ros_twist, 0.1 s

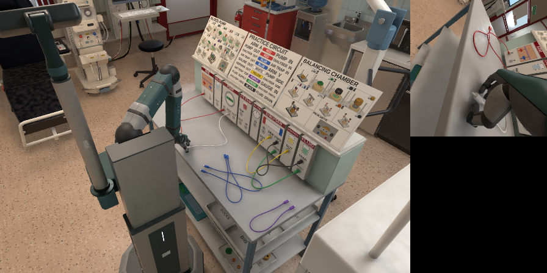R 254 -379 848, -22 -34 -91, 83 -55 0, 16, tips 17 25 106, 17 69 107, 6 43 75. Base. Camera -853 194 1978, 65 -41 -64, -53 -85 0

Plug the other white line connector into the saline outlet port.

twist: {linear: {x: 0.001, y: -0.001, z: -0.005}, angular: {x: 0.00, y: 0.00, z: 0.00}}
gripper: {position: 0.016}
thumb: {thumb_x: 0.000, thumb_y: 0.000, thumb_z: 0.000}
index: {index_x: 0.000, index_y: 0.000, index_z: 0.000}
middle: {middle_x: 0.000, middle_y: 0.000, middle_z: 0.000}
cmd_vel: {linear: {x: 0.000, y: 0.000}, angular: {z: 0.00}}
